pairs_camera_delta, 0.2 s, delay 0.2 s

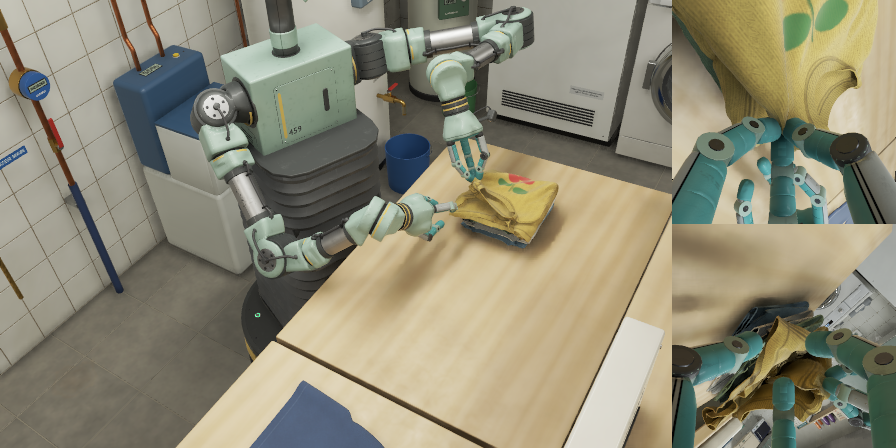R 245 -27 1556, 67 -7 74, 12 -97 -20, 38, tips 0 -27 147, 23 13 147, -23 13 147. L 323 -115 1558, 31 93 19, 77 -13 -63, 1, tips 0 8 148, 8 -6 148, -6 -5 149. Base. Camera 1900, -9 -75 -65

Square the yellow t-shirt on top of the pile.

R: position x=+1 y=+0 z=+1 rotation rx=-0.9 ry=+0.3 rz=-1.1 grip=+1 thumb thumb_x=+0 thumb_y=+0 thumb_z=+0 index index_x=+0 index_y=+0 index_z=+0 middle middle_x=+0 middle_y=+0 middle_z=+0 | L: position x=+0 y=-3 z=-1 rotation rx=-0.8 ry=-0.5 rz=+0.7 grip=+4 thumb thumb_x=+0 thumb_y=-17 thumb_z=-9 index index_x=-17 index_y=+11 index_z=-11 middle middle_x=+18 middle_y=+13 middle_z=-13 | base forward=+0 left=+0 turn_left=+0.0
